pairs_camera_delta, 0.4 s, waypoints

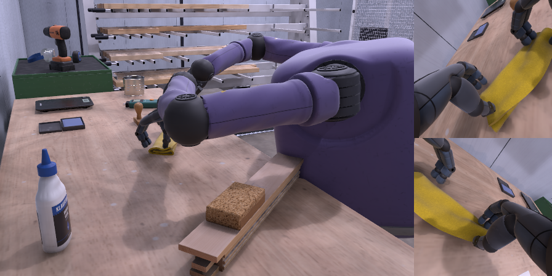R -112 -38 1228, 0 96 27, -100 -2 8, 28, tips 17 21 105, 26 65 106, 7 65 106. L -145 14 1082, 2 93 37, 94 11 -31, 42, tips 16 -11 106, 26 -69 106, 7 -69 106. Camera 389, 0 -95 -32

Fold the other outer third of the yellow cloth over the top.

R: position x=+0 y=-18 z=-7 grip=+6 thumb thumb_x=+0 thumb_y=-6 thumb_z=+0 index index_x=+0 index_y=+2 index_z=+0 middle middle_x=+0 middle_y=+2 middle_z=+0 | L: position x=+0 y=-19 z=-7 rotation rx=-0.2 ry=+0.1 rz=-0.2 grip=+7 thumb thumb_x=+0 thumb_y=+4 thumb_z=-1 index index_x=+0 index_y=-5 index_z=+0 middle middle_x=+0 middle_y=-5 middle_z=+0
